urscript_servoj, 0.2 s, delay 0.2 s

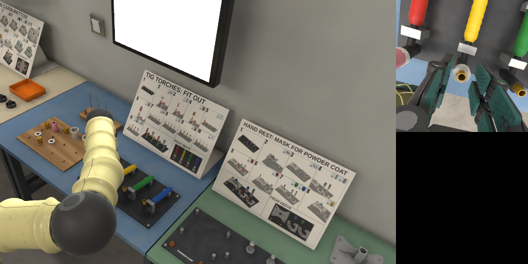R joints 149 61 31 127 -72 -72 50, 564 -338 104, 0 0 -100, 0 -100 0, 32. Torso joints 557. Base. Camera 21 -1010 1026, 66 39 -64, 57 -81 10
servoj([2.5943, 1.0597, 0.5392, 2.2158, -1.2578, -1.2621, 0.8663])
rq_move(182)
set_torso([0.557])
set_base([0.000, 0.000, 0.0000])

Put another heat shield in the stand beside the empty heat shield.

servoj([2.6664, 1.0423, 0.5824, 2.1869, -1.1610, -1.3407, 0.8418])
set_torso([0.556])
